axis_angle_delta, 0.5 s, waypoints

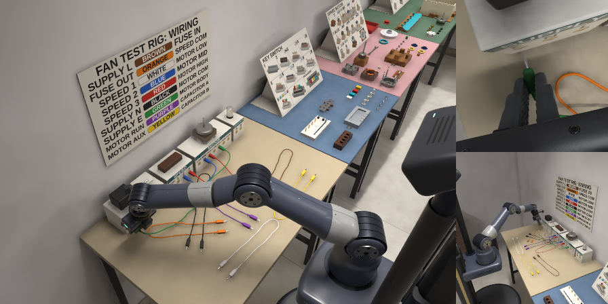R 696 320 855, 32 0 -95, 0 -100 0, 11. Base. Camera -7 726 1906, 45 -58 -68, -79 -61 0

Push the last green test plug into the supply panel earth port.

position: 0.6 0.0 0.1; rotation: -0.47 0.83 -0.30 0.2; gripper: 0.0
base: 0.0 0.0 0.0
